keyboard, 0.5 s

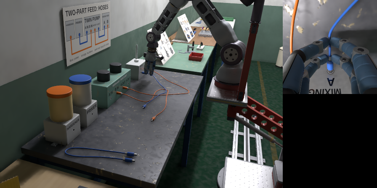R 76 597 1774, -7 100 2, -34 -1 -94, 0, tips 18 -8 148, 18 8 148, -18 9 146, -18 -10 146. Base. Camera 654, 1 39 92, 100 -4 0

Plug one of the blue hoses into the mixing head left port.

> a3 thumb 0 4 -2 index 0 -7 -4 middle 0 -7 -3 ring 0 7 -2
